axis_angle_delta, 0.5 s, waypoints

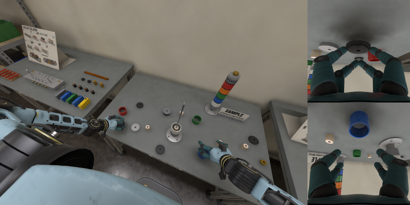R 419 -147 112, 62 29 -73, -42 91 0, 80, tips 18 -48 131, 19 48 131, -19 48 131, -19 -48 131. L 380 383 45, 67 -12 -73, 17 98 0, 50, tips 18 32 131, 19 -34 131, -19 -6 130, -19 6 130. Base. Camera 122 32 710, 57 26 -78, 41 -91 0

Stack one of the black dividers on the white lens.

right gripper: 8.0; thumb: 0.0 0.0 0.0; index: 0.0 0.0 0.0; middle: 0.0 0.0 0.0; ring: 0.0 0.0 0.0
left position: 0.3 -1.0 5.4; rotation: -0.03 0.04 -1.00 1.0; gripper: 3.5; thumb: 0.0 -0.5 -0.1; index: 0.0 0.8 -0.1; middle: 0.0 0.5 -0.3; ring: 0.0 -0.6 -0.2
base: 0.0 0.0 0.0
